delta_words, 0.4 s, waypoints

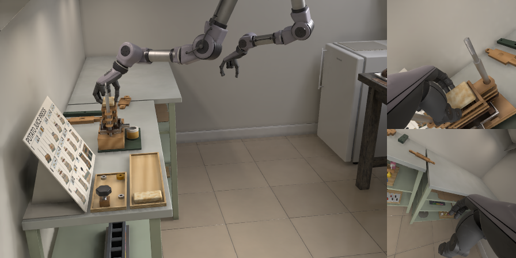R 189 637 2370, 0 100 0, -86 0 50, 67, tips 15 6 124, 24 88 126, 5 88 126, -11 40 66, -27 38 59. L -364 568 1747, 0 100 0, 99 0 14, 43, tips 14 -18 124, 23 -75 125, 5 -75 125, -12 -43 55, -28 -40 51. Base. Camera 757, -1 37 93, 100 2 0

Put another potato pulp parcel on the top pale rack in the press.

R left 1 up 1 tipaway 0 close 1t500500500i500500500m500501500r500500500l500500499 L down 7 tipaway 0 close 14t502478495i499510499m500512497r500500500l500500500 B500500500
